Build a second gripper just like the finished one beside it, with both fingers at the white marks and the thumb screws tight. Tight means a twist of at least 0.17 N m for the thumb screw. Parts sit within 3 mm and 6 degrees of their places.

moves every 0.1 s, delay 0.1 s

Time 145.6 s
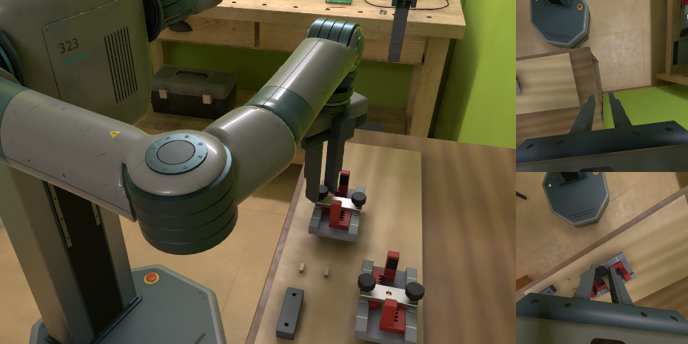C536 R523636414500600500568500573031e475578343 L570611503500600500525500597033e525563573

R499499500500434500500
R499499500500434500500
R499499500499434500500e501498501
R498499500499434499500
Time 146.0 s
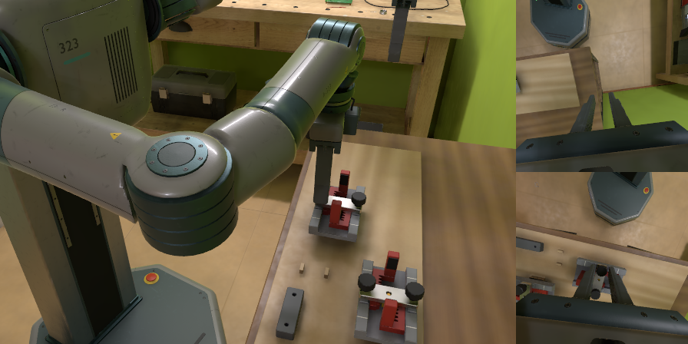C536 R523636414500600500498500600031e476578343 L570611503500600500525500597033e525563573

R498499500500434499500
R498498500500433500500
R499498499500433500500e501498501
R499499499499434500500
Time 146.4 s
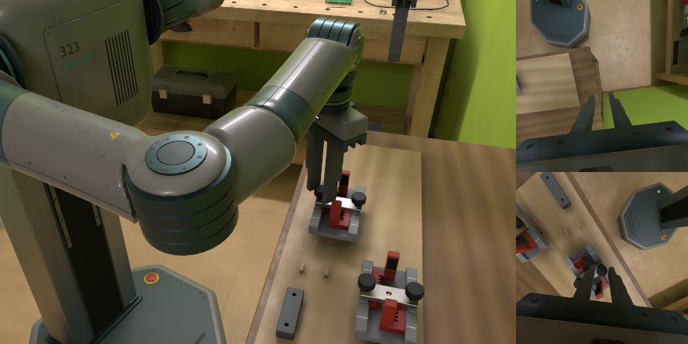C536 R522636414500600500428500570031e476578343 L570611503500600500525500597033e525564572

R499499499499434500500
R498499500500434500500
R498499500500434500500
R499499499500434500500e500499500
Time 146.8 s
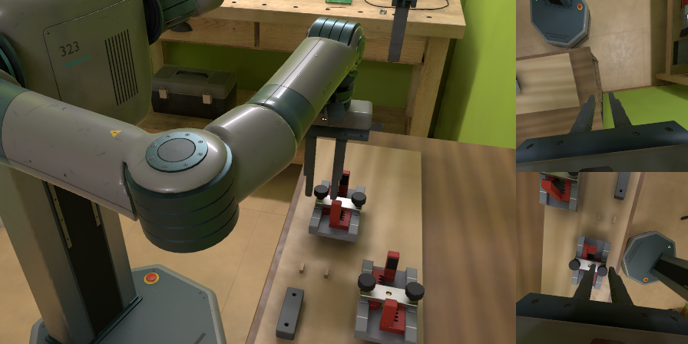C536 R522636414500600500400500501031e476578343 L570611503500600500525500597033e525564572

R499500499500433499500
R499500499500433499500
R498500500500434500500
R499499500500434500500
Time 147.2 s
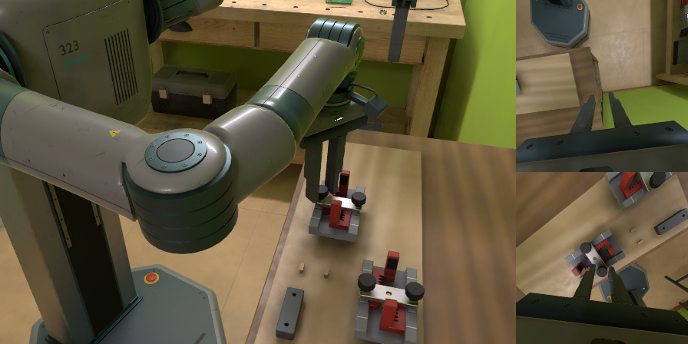C536 R522636414500600500428500430031e475578343 L570611503500600500525500597033e525563573

R499498500500434500500e501498501
R499499500500434500500
R498499499500434499500
R498499500500434499500
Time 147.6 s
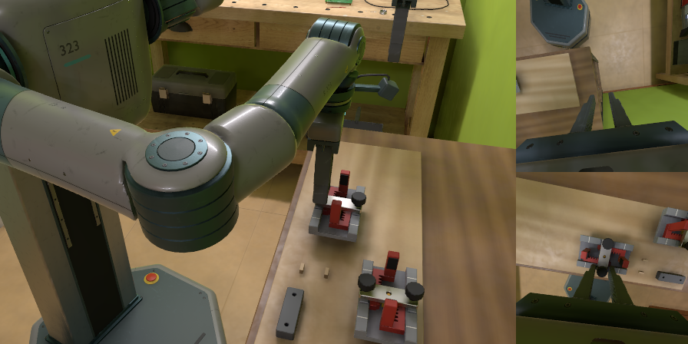C536 R522636414500600500497500400031e476577343 L570611503500600500525500597033e525563573

R499499500500439500500
R499499500500448500500
R499499500500462500500e501498501
hold
